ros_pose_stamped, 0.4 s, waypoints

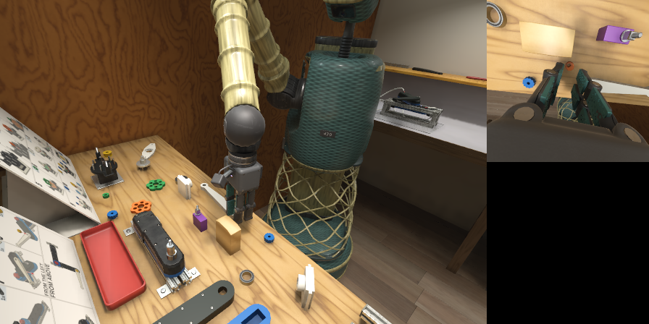R 748 -190 57, 0 -1 -100, -66 -75 1, 26. Base. Camera 1228 -38 485, -83 -25 -49, -32 95 4
pose: {position: {x: 0.7477, y: -0.1895, z: 0.0568}, orientation: {x: 0.936, y: -0.353, z: 0.002, w: 0.004}}
gripper: {position: 0.0260}
base: {forward: 0.0000, left: 0.0000, turn_left: 0.000}

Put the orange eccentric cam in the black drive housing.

pose: {position: {x: 0.7477, y: -0.1898, z: 0.0185}, orientation: {x: 0.936, y: -0.353, z: 0.003, w: 0.003}}
base: {forward: 0.0001, left: 0.0000, turn_left: 0.000}
